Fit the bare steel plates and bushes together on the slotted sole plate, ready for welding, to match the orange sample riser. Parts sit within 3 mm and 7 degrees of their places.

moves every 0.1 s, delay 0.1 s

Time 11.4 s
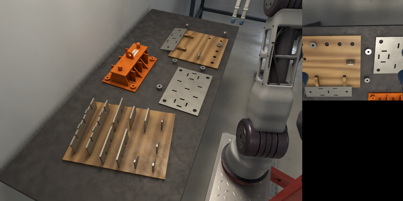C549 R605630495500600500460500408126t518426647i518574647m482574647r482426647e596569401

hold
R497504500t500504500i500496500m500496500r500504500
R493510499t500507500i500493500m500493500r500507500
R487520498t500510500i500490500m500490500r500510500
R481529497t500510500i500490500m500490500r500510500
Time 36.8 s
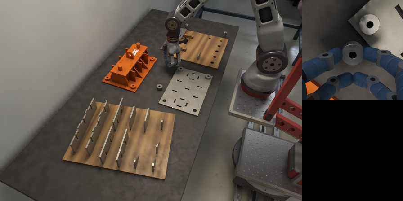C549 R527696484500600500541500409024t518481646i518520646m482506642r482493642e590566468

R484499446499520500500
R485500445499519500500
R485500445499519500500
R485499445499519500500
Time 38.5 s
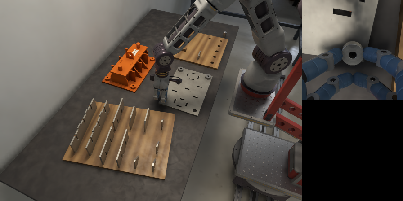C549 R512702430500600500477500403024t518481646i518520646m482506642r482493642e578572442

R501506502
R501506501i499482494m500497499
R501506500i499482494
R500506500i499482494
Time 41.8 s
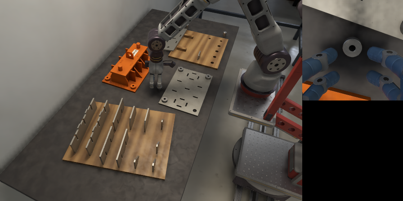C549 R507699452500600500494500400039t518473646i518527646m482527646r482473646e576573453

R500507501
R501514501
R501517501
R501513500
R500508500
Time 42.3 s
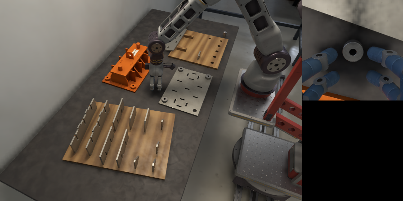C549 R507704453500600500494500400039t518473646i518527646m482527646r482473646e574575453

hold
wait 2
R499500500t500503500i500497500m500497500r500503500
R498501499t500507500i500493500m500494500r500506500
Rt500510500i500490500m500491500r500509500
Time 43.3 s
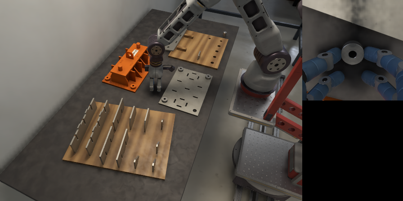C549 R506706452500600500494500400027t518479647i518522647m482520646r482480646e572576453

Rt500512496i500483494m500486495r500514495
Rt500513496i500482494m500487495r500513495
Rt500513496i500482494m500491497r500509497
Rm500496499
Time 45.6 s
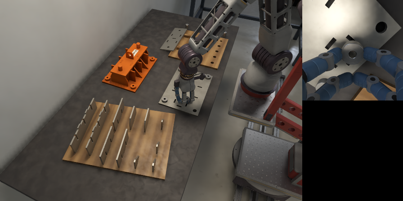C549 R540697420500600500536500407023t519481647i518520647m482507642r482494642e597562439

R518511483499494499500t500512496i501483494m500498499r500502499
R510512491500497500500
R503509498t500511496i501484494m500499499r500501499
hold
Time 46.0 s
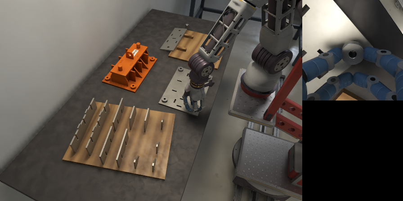C549 R548701412500600500545500410023t519481647i518520647m482507642r482493642e599562435

R500500500i501485495m500499500r500501500
Ri501484494
Rt500512496i501483494m500498499r500502499
Ri501483494m500498499r500502499
R499501500t500511496i501484494r500501499
R499503499i501484495m500499500
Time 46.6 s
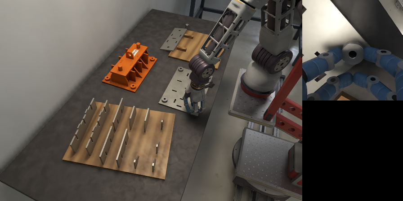C549 R549702412500600500545500411023t519481647i518520647m482507642r482493642e598562434

R499505499i501485495
R500506499i501484495r500501500
R500507500i501484494
R500506500i501484495
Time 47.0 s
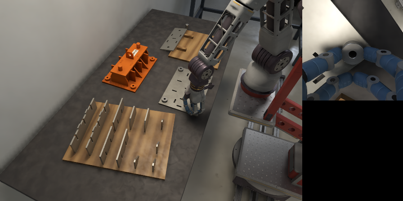C549 R548704411500600500545500411024t519481647i518520647m482507643r482493642e597563434

R500503500i501485495
Rt500510497i501485495m500500499r500501500
Ri501485495
Ri501486495m500501500r500500499
Rt500508498i501489497r500500499
Rt500503499i500496499m500499500r500499500
R500500500t500499500i500501500m500499500r500500501
R500499500m500501500r500499501
Rt500499500i500501500r500499500
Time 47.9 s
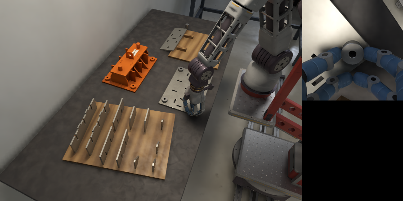C549 R548705411500600500545500411026t519479647i518522647m482508642r482492643e596564433

R500498500m500502500r500498500
R500498500t500497499i500503499m500503500r500497500
R500497500t500494500i500506500m500511502r500489502
R500496500t500495500m500514503r500486503
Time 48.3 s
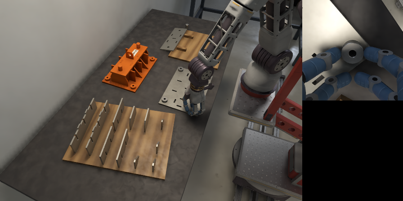C549 R548705411500600500545500411030t519477647i518523647m482510642r482490643e596563433

R500488499i500503500m500513503r500487503
R498479497500499500500i500500499r500492502
R492472488500495500500i500499500m500505502r500495501
R485472478500491500500
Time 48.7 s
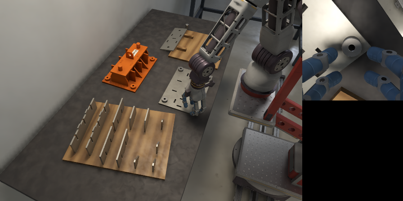C549 R548699411500600500546500411038t519473647i518527646m482524646r482476646e600562435

R477476466500487500500
R472482459500484499500
R468486454500483499500
R468488453500482500500
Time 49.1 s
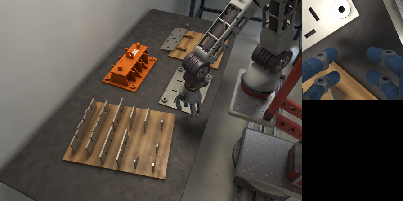C549 R538690397500600500562500421038t519473647i518527647m482526647r482474646e600562432

R468491452499482500500
R469493452499482500500
R470494452499482500500
R470495452500482501500
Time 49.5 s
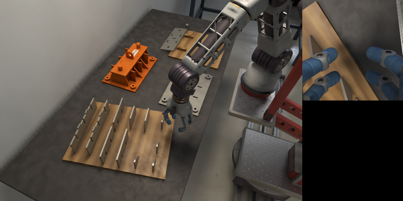C549 R526686378501600500579499439038t519473647i518527647m482526647r482474646e591569422

R469495452500482501500
R468494452500482500500
R469495452499482500500
R471498453499483500500
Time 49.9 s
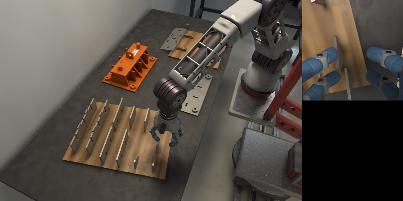C549 R513684358501600501592500461038t519473647i518527647m482526647r482474646e582579411

R476503459499485501500
R480508468500488501500
R488512481500493501500
R494515491499497500500
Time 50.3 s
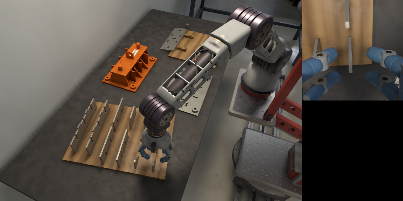C549 R504685343500600501598500479038t519473647i518526647m482526647r482474646e574592401

R498510498
hold
hold
hold
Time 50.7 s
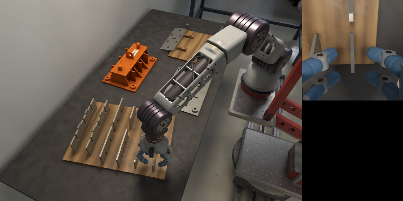C549 R503689342500600500598500480038t519473647i518526647m482526647r482474646e572596399

R500512501t500503500i500498500m500497500r500501500
R500524502t500506500i500494500m500494500r500505500
R500532502t500506500
R500529501t500506500i500494500m500494500r500505500
R500525500t500505500i500495500m500495500r500505500
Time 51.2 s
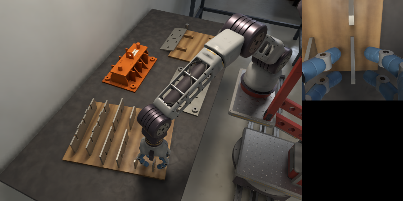C549 R503696343500600500598500480028t519478647i518522647m482522647r482477646e571598398

R500517500t500502500i500498500m500498500r500501500
R500508500500499501500t500506498i500491497m500491497r500508498
Rt500501500i500499500m500499500r500502500
hold
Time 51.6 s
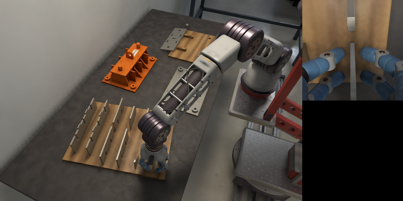C549 R503704343500600500598500481018t519483647i518517646m482517646r482482646e569601397

Rm500503501
Rt500499500
Rt500504500i500496500m500496500r500503500
R500501500t500506500i500495500m500495500r500504500
Ri500495500m500495500r500504500
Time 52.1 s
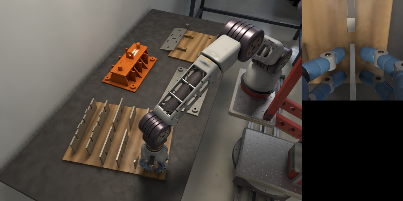C549 R503704343500600500598500481016t519484647i518516647m482516647r482483646e570600397

Rt500506500i500495500m500495500r500504500
R500501500t500506500i500495500m500495500r500505500
Rt500506500i500494500m500495500
Rt500500499i500499499m500499499r500505500
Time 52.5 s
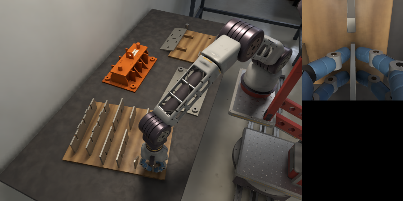C549 R503704343500600500598500481004t519491647i518511647m482510647r482489646e570600397

Rt500503499i500497499m500498499r500501500
Rt500512494i500484493m500485493r500513494
Rt500520490i500473485m500474486r500524486
Rt500525485i500465478m500467479r500532479
Rm500468480r500531481
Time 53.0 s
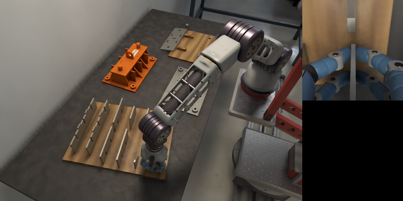C549 R503704343500600500598500481000t519493647i518509647m482508646r482491646e569601397

R500499500
R500498500t500524486
R500492500
R501485500
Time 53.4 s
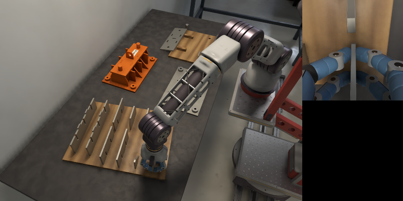C549 R503704343500600500598500481000t519494646i518509647m482507646r482492646e570601397

R501474500
R501462500
R503458504500503500500
R507462512500507499500
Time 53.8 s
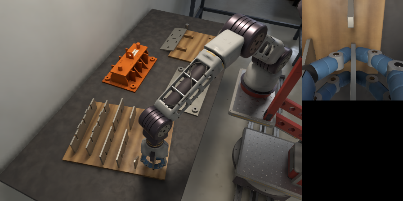C549 R503695343500600500598500481000t519494646i518509647m482507646r482492646e572597398

R512473523500512499500
R516482532500517500500
R519491536500519500500
R521497538501520500500
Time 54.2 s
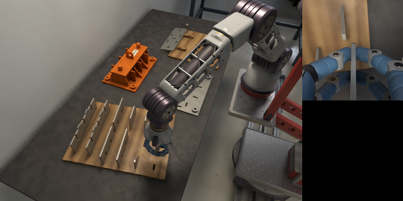C549 R508683351500600499594500466000t519494646i518509647m482507646r482492646e577586405

R521501537501521499500
R522503537500521499500
R521505536500521500500
R521505536500520500500
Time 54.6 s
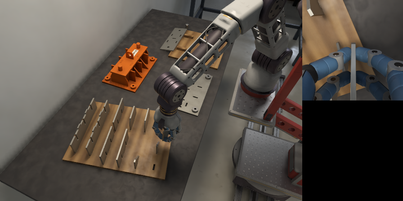C549 R516683366500600500581500441000t519494646i518509647m482507646r482492646e584576414

R520506536500520500500
R520507537500520500500
R522507537501521500500
R521506538501521499500
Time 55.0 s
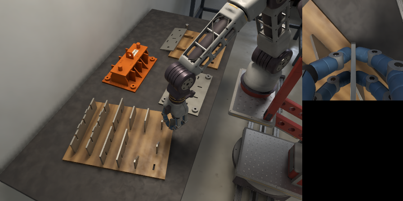C549 R524685380499600499561500421000t519494646i518509647m482507646r482492646e591569422

R521504537500520499500
R521505536500520500500
R522506536500520500500
R522507536501521500500
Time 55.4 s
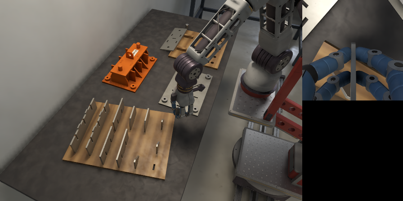C549 R533688395500600499536499407000t519494646i518509647m482507646r482492646e597564430

R523506536500521500500
R523506536500520500500
R523505537500520499500
R522506537501520499500
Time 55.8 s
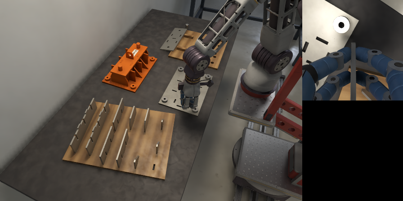C549 R542691410499600499508499400000t519494646i518509647m482507646r482492646e603560437

R521506537501521500500
R520508537501521500500
R519510535500520500500
R519513532500518500500
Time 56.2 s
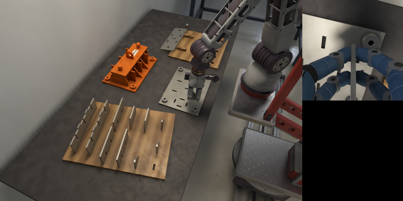C549 R551693424500600500480500402000t519494646i518509647m482507646r482492646e608558443

R515515524500514500500
R509516515501508500500
R504513506501504500500
hold
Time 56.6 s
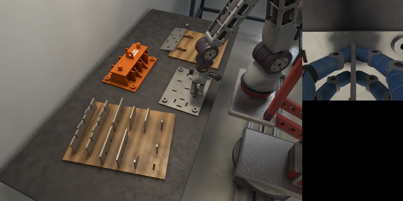C549 R557699434499600499461499408000t519494646i518509647m482507646r482492646e608558446

R500501500
hold
hold
R500502501500498500500
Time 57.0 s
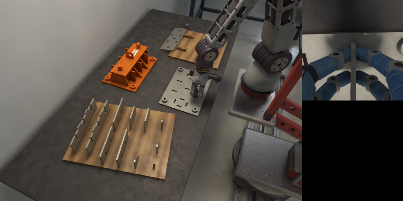C549 R557701435500600500460500409000t519494646i518509647m482507646r482492646e606558446

R500504502500496500500m500469481r500531480
R500506502
R500507501
R500509500
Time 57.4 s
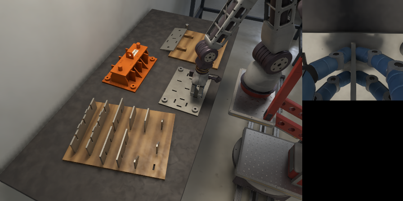C549 R557703436499600500463500407000t519494646i518509647m482508646r482492646e605559446

R500509500
R500506500
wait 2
Rt500512494i500481491m500483492r500517492
Rt500501500i500499500m500499500r500501500
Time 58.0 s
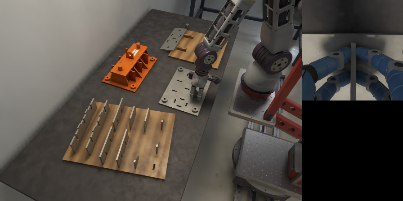C549 R557705435500600500463500407000t519493647i518509647m482508646r482492646e602560445

R500501501t500499500i500501500m500501500r500499500
hold
Rt500499499i500500499m500500499r500500499
R501499500r500499500
R501489500t500495500i500504500m500504500r500495500
